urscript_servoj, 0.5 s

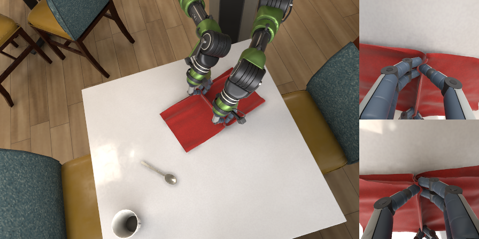R joints -47 17 82 -36 -87 -108, 474 106 29, -3 2 -100, -89 45 3, 0, tips 0 -6 142, 12 7 144, -12 7 145. L joints 6 3 100 21 -70 146, 538 235 29, -2 1 -100, 89 -45 -2, 0, tips 0 8 146, 12 -4 147, -12 -4 147. Torso joints 607. Camera 886 342 879, -29 -27 -92, -48 87 -10
servoj([-0.8143, 0.2898, 1.4362, -0.6363, -1.5156, -1.8915]) # right
rq_move(255) # right
set_thumb([0.000, -0.006, 0.142]) # right
set_index([0.012, 0.007, 0.144]) # right
set_middle([-0.012, 0.007, 0.145]) # right
servoj([0.1041, 0.0515, 1.7432, 0.3613, -1.2206, 2.5475]) # left
rq_move(255) # left
set_thumb([0.000, 0.008, 0.146]) # left
set_index([0.012, -0.004, 0.147]) # left
set_middle([-0.012, -0.004, 0.147]) # left
set_torso([0.607])

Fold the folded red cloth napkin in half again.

servoj([-0.8141, 0.2908, 1.4536, -0.6359, -1.5307, -1.9033]) # right
set_thumb([0.000, 0.001, 0.139]) # right
set_index([0.012, 0.000, 0.142]) # right
set_middle([-0.012, -0.001, 0.142]) # right
servoj([0.1028, 0.0540, 1.7620, 0.3576, -1.2408, 2.5567]) # left
set_thumb([0.000, -0.009, 0.138]) # left
set_index([0.012, 0.009, 0.141]) # left
set_middle([-0.012, 0.009, 0.141]) # left
